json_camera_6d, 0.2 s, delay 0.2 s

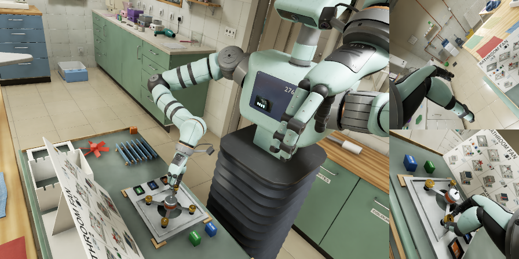R -66 191 861, -13 85 51, -51 38 -77, 6, tips 14 27 103, 13 53 105, 6 38 53. L 131 7 308, -14 85 50, 75 -24 62, 81, tips 13 10 103, 18 -89 104, 3 -90 105. Base. Camera 1512, 14 -85 -51
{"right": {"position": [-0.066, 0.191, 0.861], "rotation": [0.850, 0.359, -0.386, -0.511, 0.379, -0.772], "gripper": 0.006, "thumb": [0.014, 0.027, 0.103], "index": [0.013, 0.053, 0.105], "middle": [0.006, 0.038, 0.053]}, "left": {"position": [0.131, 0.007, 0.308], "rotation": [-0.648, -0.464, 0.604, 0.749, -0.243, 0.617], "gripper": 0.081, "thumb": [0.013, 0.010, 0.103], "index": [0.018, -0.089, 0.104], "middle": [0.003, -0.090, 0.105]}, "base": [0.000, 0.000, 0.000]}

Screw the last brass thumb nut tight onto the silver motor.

{"right": {"position": [-0.064, 0.191, 0.861], "rotation": [0.367, 0.523, -0.769, -0.919, 0.078, -0.386], "gripper": 0.000, "thumb": [0.015, 0.046, 0.095], "index": [0.018, 0.030, 0.095], "middle": [0.006, 0.038, 0.053]}, "left": {"position": [0.131, 0.007, 0.309], "rotation": [-0.648, -0.462, 0.605, 0.749, -0.242, 0.617], "gripper": 0.081, "thumb": [0.013, 0.010, 0.103], "index": [0.018, -0.089, 0.104], "middle": [0.003, -0.090, 0.105]}, "base": [0.000, 0.000, 0.000]}
